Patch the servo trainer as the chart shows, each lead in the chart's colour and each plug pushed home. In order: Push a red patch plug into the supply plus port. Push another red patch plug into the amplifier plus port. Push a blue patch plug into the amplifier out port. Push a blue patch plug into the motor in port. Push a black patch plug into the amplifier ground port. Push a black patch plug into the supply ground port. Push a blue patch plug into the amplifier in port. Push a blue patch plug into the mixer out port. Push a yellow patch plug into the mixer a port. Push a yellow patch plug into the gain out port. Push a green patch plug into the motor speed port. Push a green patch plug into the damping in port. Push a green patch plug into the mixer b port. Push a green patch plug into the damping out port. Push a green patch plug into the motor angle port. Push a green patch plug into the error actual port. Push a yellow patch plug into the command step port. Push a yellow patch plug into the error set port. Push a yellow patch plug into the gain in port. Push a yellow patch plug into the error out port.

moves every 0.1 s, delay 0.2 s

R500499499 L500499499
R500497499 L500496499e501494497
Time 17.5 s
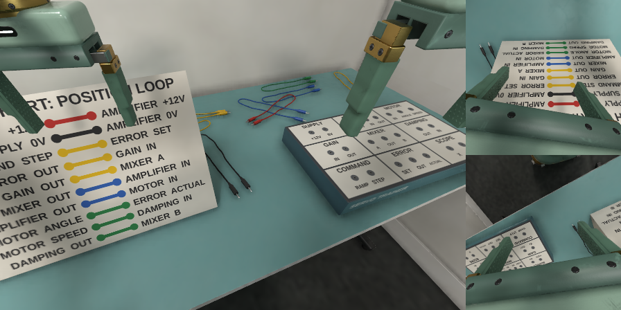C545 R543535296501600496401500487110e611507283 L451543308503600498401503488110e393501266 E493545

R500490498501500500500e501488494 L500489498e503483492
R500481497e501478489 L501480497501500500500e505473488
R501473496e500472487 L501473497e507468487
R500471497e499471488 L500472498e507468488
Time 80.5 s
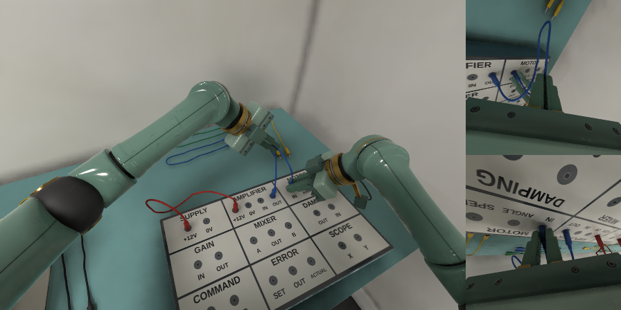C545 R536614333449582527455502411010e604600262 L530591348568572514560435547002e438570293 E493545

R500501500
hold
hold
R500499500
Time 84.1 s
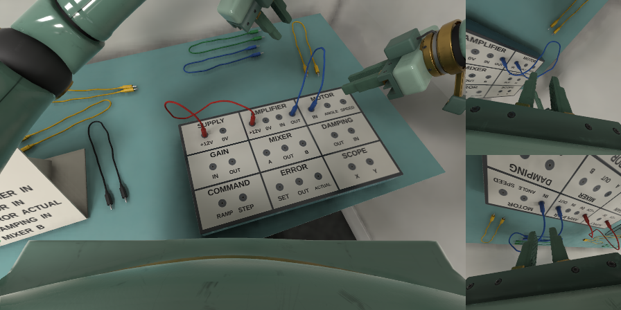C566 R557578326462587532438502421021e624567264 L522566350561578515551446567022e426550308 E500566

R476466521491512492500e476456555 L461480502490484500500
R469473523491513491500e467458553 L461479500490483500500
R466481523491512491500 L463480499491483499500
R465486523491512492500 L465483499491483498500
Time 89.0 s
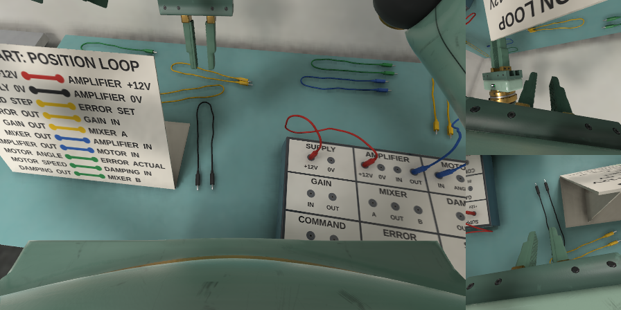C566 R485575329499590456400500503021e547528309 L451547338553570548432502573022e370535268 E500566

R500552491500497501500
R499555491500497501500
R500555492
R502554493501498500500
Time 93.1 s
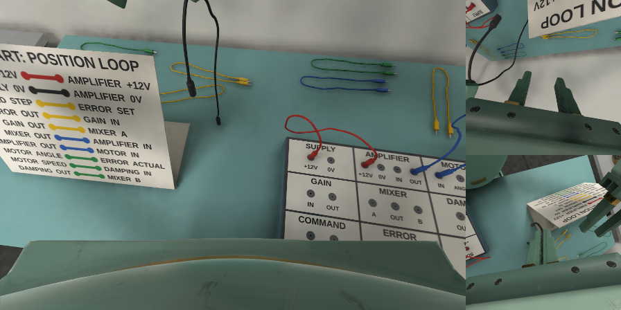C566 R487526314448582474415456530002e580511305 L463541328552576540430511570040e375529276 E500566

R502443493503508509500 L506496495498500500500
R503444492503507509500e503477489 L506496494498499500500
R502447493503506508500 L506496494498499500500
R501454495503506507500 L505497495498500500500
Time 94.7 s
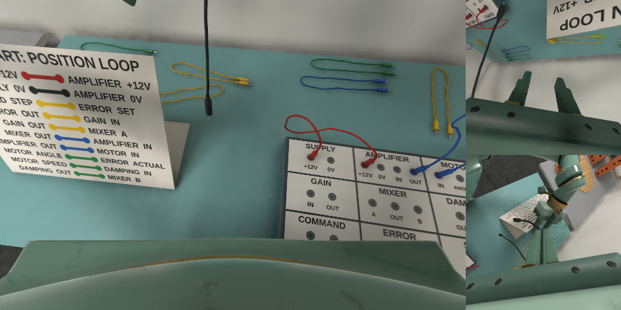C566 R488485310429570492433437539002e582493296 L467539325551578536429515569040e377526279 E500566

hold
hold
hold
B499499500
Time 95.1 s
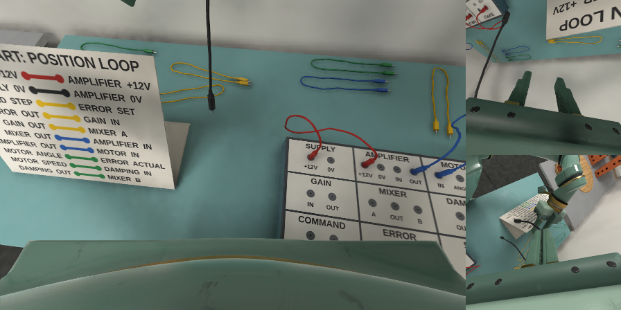C566 R488485310429570492433437539002e582493296 L467539325551578536429515569040e377526279 E500566

B498497499
B497495498
B496494497
B495493497
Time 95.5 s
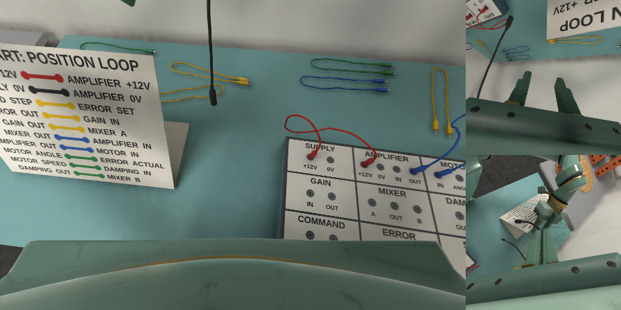C566 R488485310429570492433437539002e582493296 L467539325551578536429515569040e377526279 E500566

B494492497
B494491497
B494492496
B494492496
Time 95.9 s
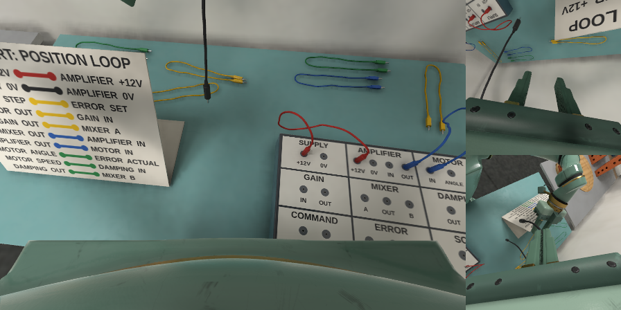C566 R488485310429570492433437539002e582493295 L467539325551578536429515569040e378526279 E500566

B495493497
B496494498
B497495498
B498497499
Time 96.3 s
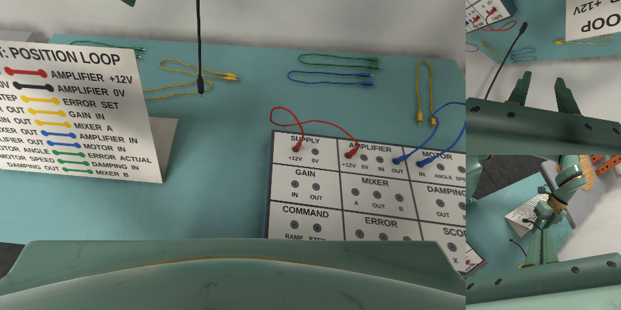C566 R488485310429570492433437539002e582493295 L467539325551578536429515569040e377526279 E500566

hold
hold
B499499499
hold
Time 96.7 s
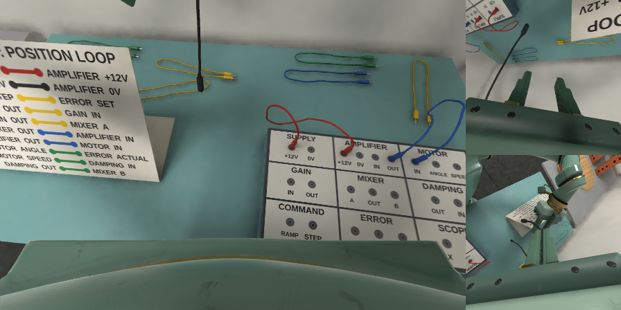C566 R488485310429570492433437539002e582493296 L467539325551578536429515569040e377526279 E500566

hold
B499499500
B499498500
B499498499
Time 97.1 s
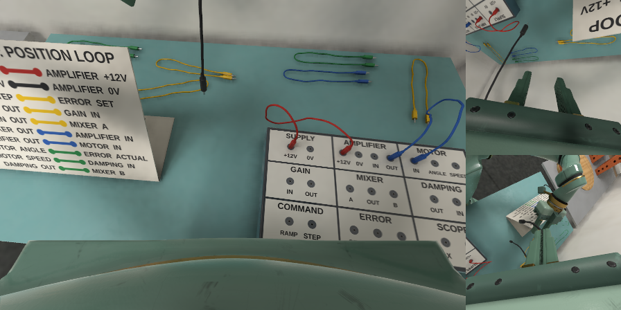C566 R488485310429570492433437539002e582493296 L467539325551578536429515569040e377526279 E500566

B499498499
B498497499
B498497499
B498497499
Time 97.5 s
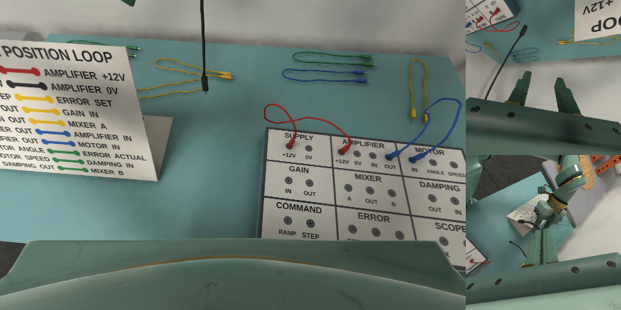C566 R488485310429570492433437539002e582493295 L467539325551578536429515569040e377526279 E500566

B498497498
B497497498
B497496498
B497496499
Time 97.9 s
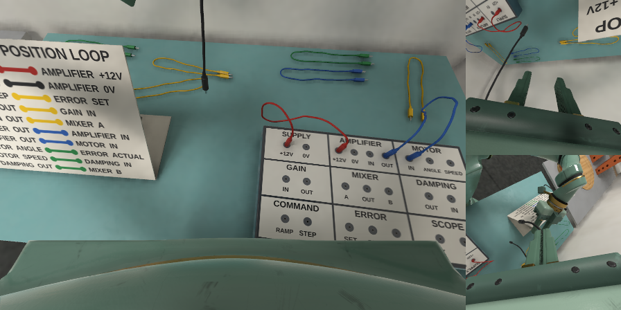C566 R488485310429570492433437539002e582493295 L467539325551578536429515569040e377526279 E500566

B497496499
B497496498
B497496498
B497495498
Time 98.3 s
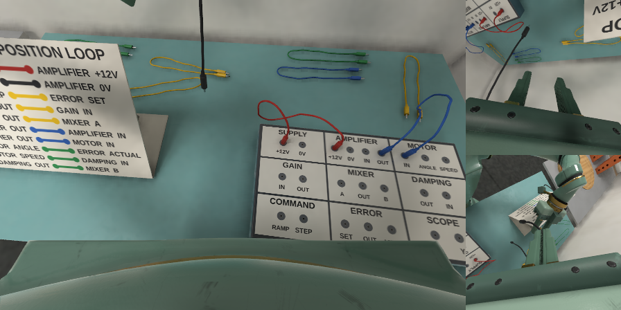C566 R488485310429570492433437539002e582493295 L467539325551578536429515569040e378526279 E500566

B497495498
B497495498
B497496498
B497496498
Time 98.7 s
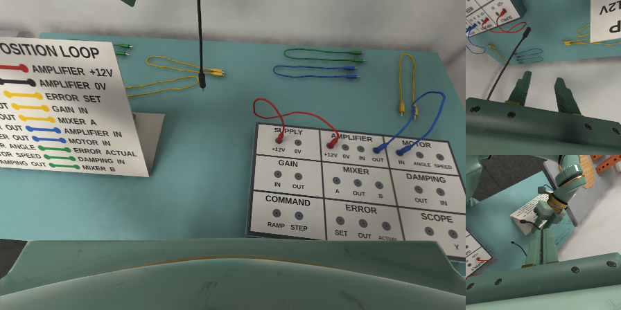C566 R488485310429570492433437539002e582493295 L467539325551578536429515569040e377526279 E500566

B497495498
B497495498
B497495498
B497496498
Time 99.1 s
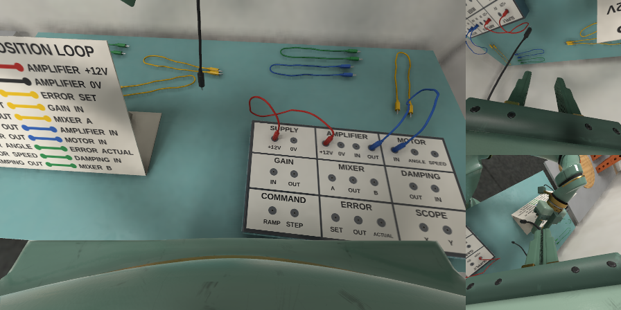C566 R488485310429570492433437539002e582493295 L467539325551578536429515569040e378526279 E500566

B497496498
B497496498
B497495499
B497496499
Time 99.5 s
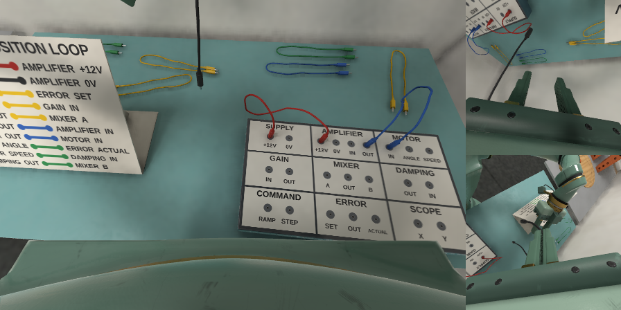C566 R488485310429570492433437539002e582493296 L467539325551578536429515569040e377526279 E500566

B497496498
B497496498
B497496499
B498497499
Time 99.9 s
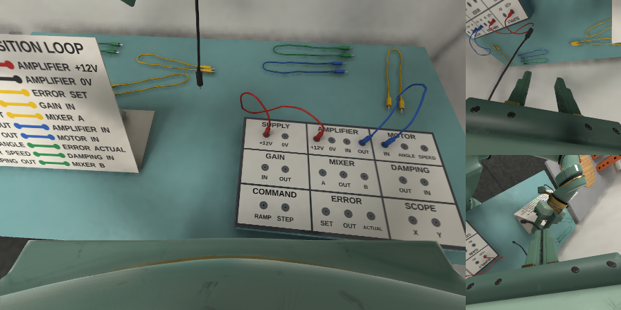C566 R488485310429570492433437539002e582493295 L467539325551578536429515569040e378526279 E500566

B498497498
B498497498
B498497499
hold
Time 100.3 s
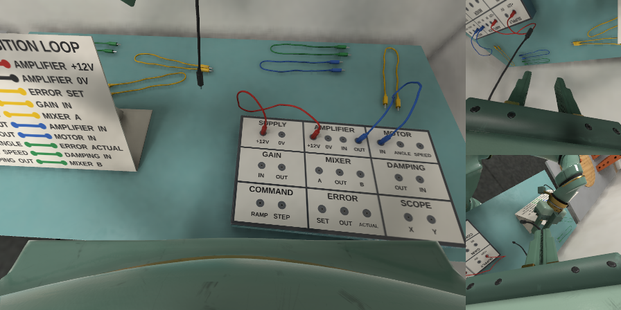C566 R488485310429570492433437539002e582493296 L467539325551578536429515569040e377526279 E500566

B499498499
B499498499
B498498499
hold
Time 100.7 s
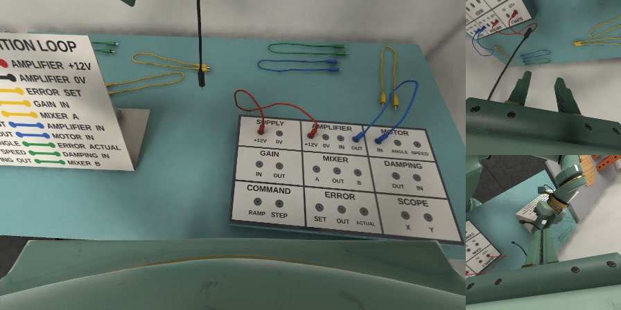C566 R488485310429570492433437539002e582493295 L467539325551578536429515569040e378526279 E500566

hold
hold
hold
B499499500
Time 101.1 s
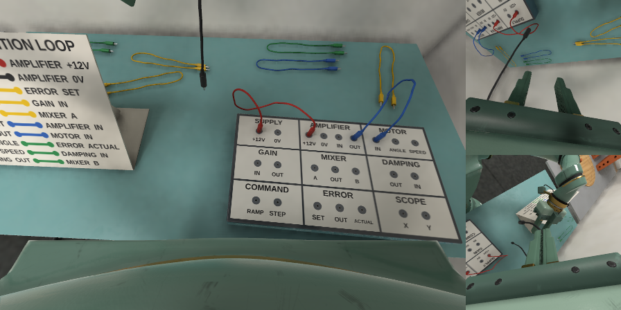C566 R488485310429570492433437539002e582493296 L467539325551578536429515569040e377526279 E500566

B498497499
B497495498
B496494497
B495493497
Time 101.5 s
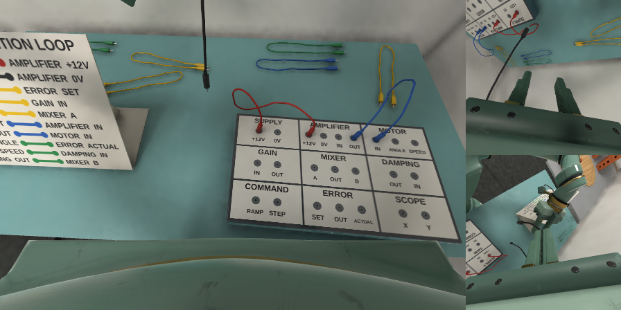C566 R488485310429570492433437539002e582493295 L467539325551578536429515569040e378526279 E500566

B494492497
B494492497
B495493497
B497494497
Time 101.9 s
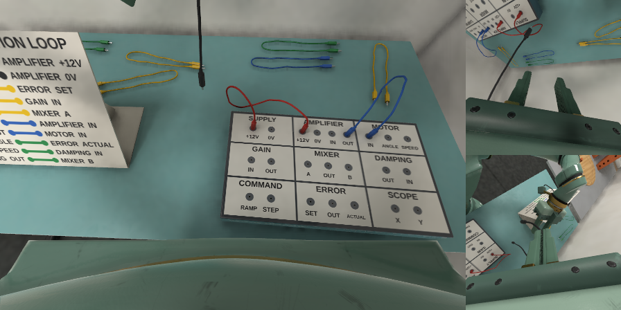C566 R488485310429570492433437539002e582493295 L467539325551578536429515569040e378526279 E500566

B498496498
hold
hold
hold
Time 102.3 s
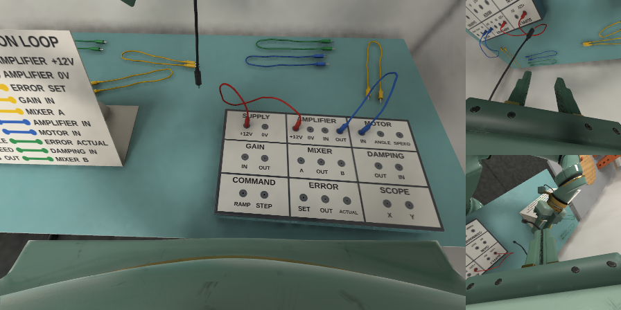C566 R488485310429570492433437539002e581493296 L467539325551578536429515569040e377526279 E500566

B499499500
hold
B499499499
B499498499
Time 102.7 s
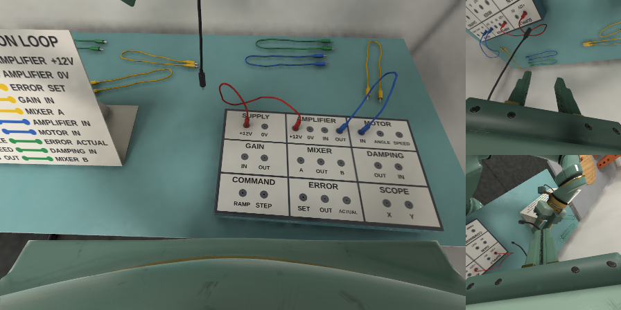C566 R488485310429570492433437539002e582493295 L467539325551578536429515569040e377526279 E500566

B498498499
B498498499
B498498499
B498497499
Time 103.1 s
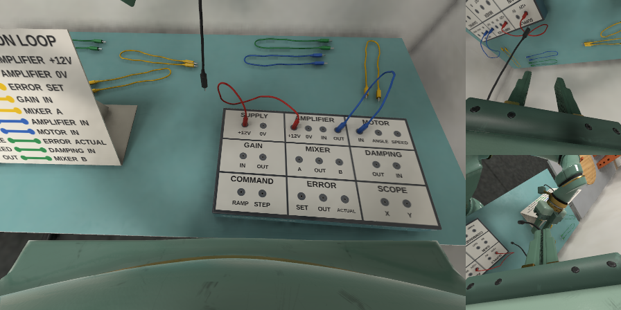C566 R488485310429570492433437539002e582493295 L467539325551578536429515569040e377526279 E500566

B498497499
B498497499
B498496498
B498496498
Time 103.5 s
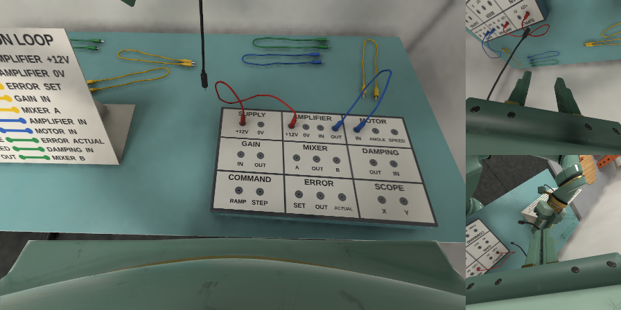C566 R488485310429570492433437539002e582493295 L467539325551578536429515569040e377526279 E500566

B497496498
B497496499
B497496499
B497496498
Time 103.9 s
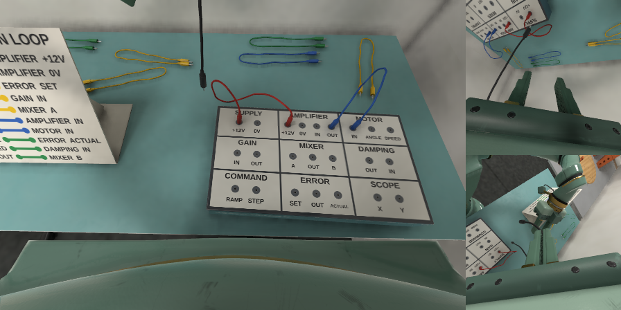C566 R488485310429570492433437539002e582493295 L467539325551578536429515569040e377526279 E500566

B497496498
B497495498
B497495498
B497495498
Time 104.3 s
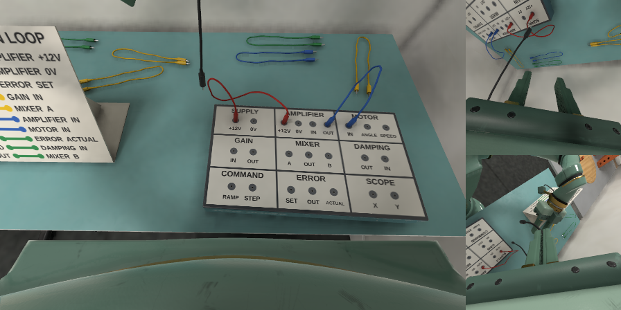C566 R488485310429570492433437539002e582493295 L467539325551578536429515569040e378526279 E500566

B497496498
B497496498
B497495498
B496495498
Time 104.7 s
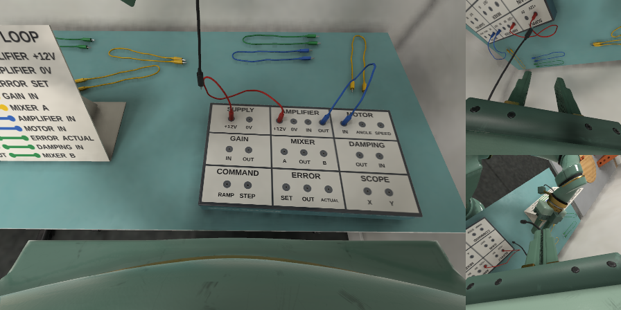C566 R488485310429570492433437539002e582493295 L467539325551578536429515569040e377526279 E500566

B496495498
B497496498
B497496498
B497496498
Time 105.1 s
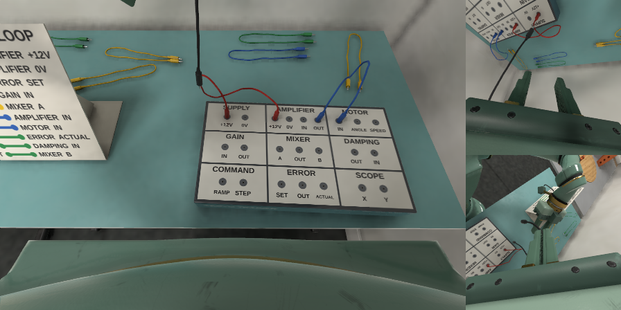C566 R488485310429570492433437539002e582493296 L467539325551578536429515569040e377526279 E500566

B497496499
B497496499
B498496498
B498496498
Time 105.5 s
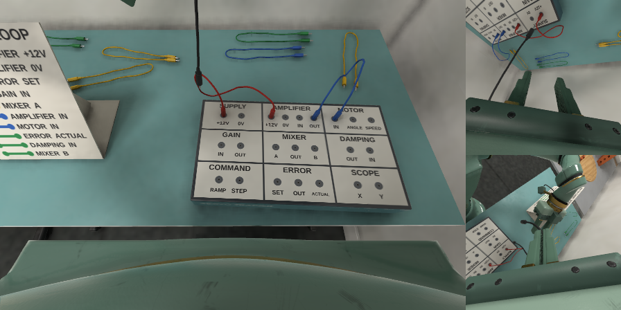C566 R488485310429570492433437539002e582493296 L467539325551578536429515569040e377526279 E500566

B498497498
B498497499
B498497499
B498497499
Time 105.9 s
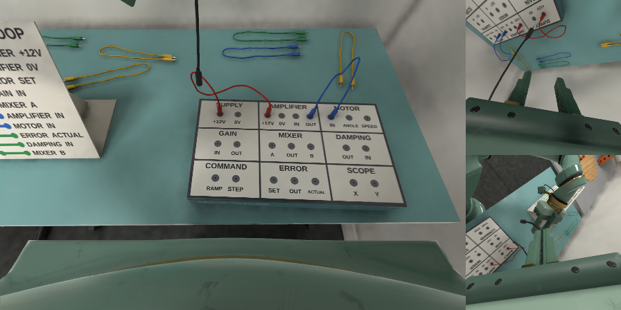C566 R488485310429570492433437539002e582493296 L467539325551578536429515569040e377526279 E500566

B498498499
B498498499
hold
B499498499
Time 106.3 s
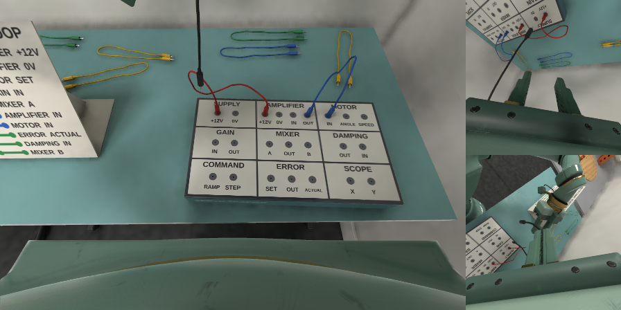C566 R488485310429570492433437539002e582493296 L467539325551578536429515569040e377526279 E500566

hold
hold
hold
B499499500
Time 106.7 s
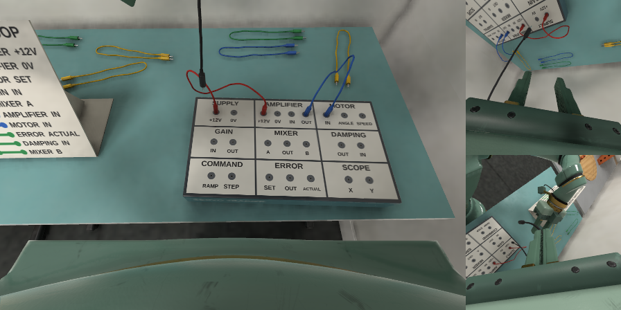C566 R488485310429570492433437539002e581493296 L467539325551578536429515569040e377526279 E500566

B496494498
B490485494
L502499498500500500500 B484478490
B483477490
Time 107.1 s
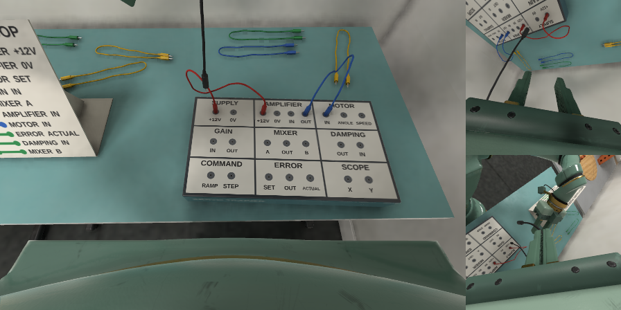C566 R488485310429570491433437539002e584493294 L467539324552578536429515569040e379526278 E500566

B488483493
hold
hold
hold
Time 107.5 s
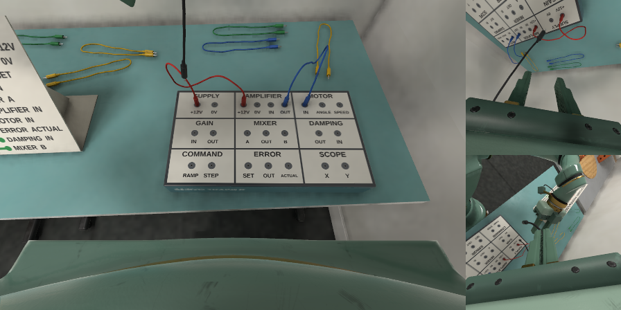C566 R489485310429570492433436539002e581493296 L466539325551578536429515569040e376526280 E500566

hold
L502498498
hold
hold
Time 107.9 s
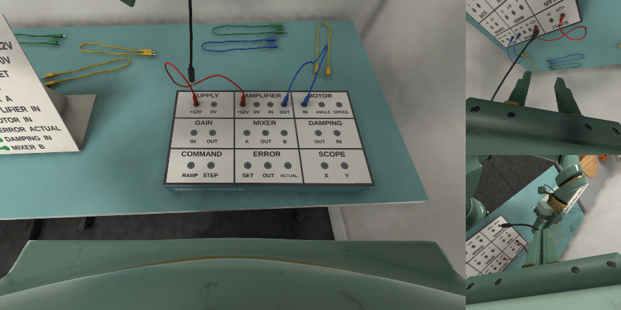C566 R488485310429570492433437539002e581493296 L466539325551578536429515569040e377526279 E500566

hold
hold
hold
hold
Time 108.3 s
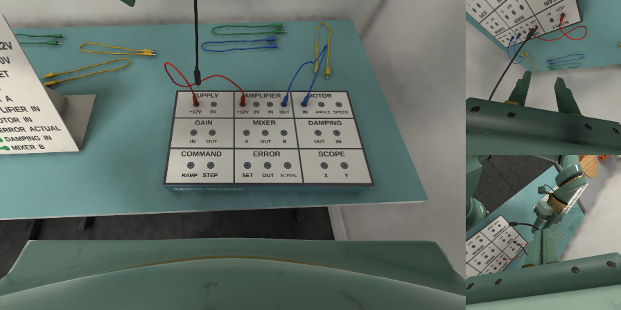C566 R488485310429570492433437539002e582493296 L467539325552578536429515569040e377526279 E500566

hold
hold
hold
hold
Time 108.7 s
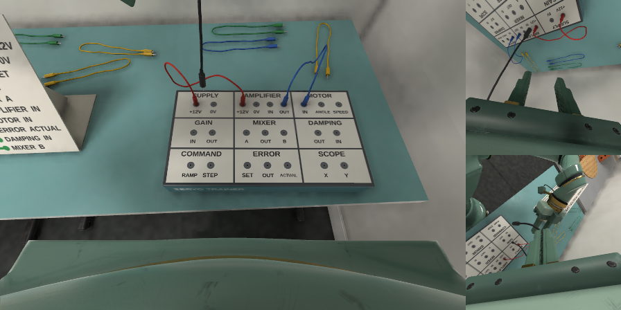C566 R488485310429570492433437539002e582493296 L467539324552578536429515569040e377526279 E500566

hold
hold
hold
hold
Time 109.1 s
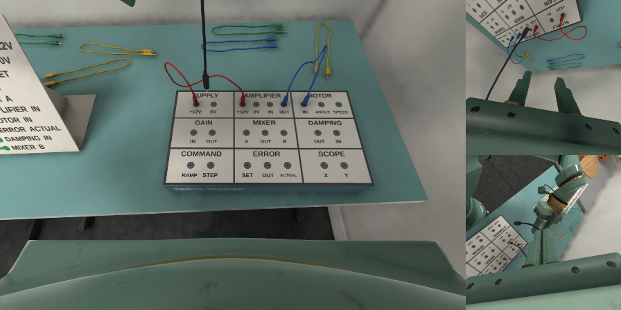C566 R488485310429570492433437539002e582493296 L467539324552578536429515569040e377526279 E500566

hold
hold
hold
R500499499501500501500 L503504497501504501500
